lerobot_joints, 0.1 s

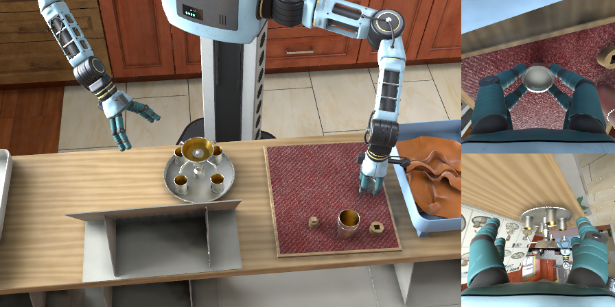R joints -66 131 41 114 141 -18 -150, 454 -78 111, 16 69 -71, -97 22 0, 112, tips 19 -66 131, 19 66 131, -19 66 131, -19 -66 131. L joints 90 96 -109 87 -89 72 3, 350 587 51, 0 0 -100, 98 21 0, 32, tips 19 24 131, 19 -25 131, -19 -24 131, -19 23 131. Torso joints 668. Base. Camera 1494 602 1525, -58 -22 -78, -36 93 0
{"right_j1.pos": -66.1, "right_j2.pos": 131.3, "right_j3.pos": 41.0, "right_j4.pos": 114.1, "right_j5.pos": 140.5, "right_j6.pos": -18.3, "right_j7.pos": -150.2, "right_grip.pos": 100, "right_thumb_x.pos": 18.6, "right_thumb_y.pos": -65.9, "right_thumb_z.pos": 131.1, "right_index_x.pos": 18.6, "right_index_y.pos": 65.8, "right_index_z.pos": 131.2, "right_middle_x.pos": -18.6, "right_middle_y.pos": 65.8, "right_middle_z.pos": 131.2, "right_ring_x.pos": -18.6, "right_ring_y.pos": -65.8, "right_ring_z.pos": 131.2, "left_j1.pos": 90.4, "left_j2.pos": 96.2, "left_j3.pos": -108.6, "left_j4.pos": 87.1, "left_j5.pos": -89.1, "left_j6.pos": 71.7, "left_j7.pos": 2.7, "left_grip.pos": 29, "left_thumb_x.pos": 18.9, "left_thumb_y.pos": 24.1, "left_thumb_z.pos": 130.8, "left_index_x.pos": 18.6, "left_index_y.pos": -24.6, "left_index_z.pos": 131.2, "left_middle_x.pos": -18.6, "left_middle_y.pos": -24.3, "left_middle_z.pos": 131.2, "left_ring_x.pos": -18.6, "left_ring_y.pos": 23.4, "left_ring_z.pos": 130.8, "t1.pos": 667.9, "forward.pos": 0.0, "left.pos": 0.0, "turn_left.pos": 0.0}

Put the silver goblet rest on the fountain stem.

{"right_j1.pos": -66.1, "right_j2.pos": 131.3, "right_j3.pos": 41.0, "right_j4.pos": 114.1, "right_j5.pos": 140.5, "right_j6.pos": -18.3, "right_j7.pos": -150.2, "right_grip.pos": 100, "right_thumb_x.pos": 18.6, "right_thumb_y.pos": -65.8, "right_thumb_z.pos": 131.2, "right_index_x.pos": 18.6, "right_index_y.pos": 65.7, "right_index_z.pos": 131.2, "right_middle_x.pos": -18.6, "right_middle_y.pos": 65.7, "right_middle_z.pos": 131.2, "right_ring_x.pos": -18.6, "right_ring_y.pos": -65.7, "right_ring_z.pos": 131.2, "left_j1.pos": 90.6, "left_j2.pos": 96.4, "left_j3.pos": -108.3, "left_j4.pos": 87.4, "left_j5.pos": -89.2, "left_j6.pos": 72.1, "left_j7.pos": 2.8, "left_grip.pos": 16, "left_thumb_x.pos": 18.7, "left_thumb_y.pos": 15.2, "left_thumb_z.pos": 128.3, "left_index_x.pos": 18.6, "left_index_y.pos": -8.8, "left_index_z.pos": 126.7, "left_middle_x.pos": -18.6, "left_middle_y.pos": -11.1, "left_middle_z.pos": 127.5, "left_ring_x.pos": -18.6, "left_ring_y.pos": 11.0, "left_ring_z.pos": 126.8, "t1.pos": 667.9, "forward.pos": -0.1, "left.pos": 0.0, "turn_left.pos": 0.0}
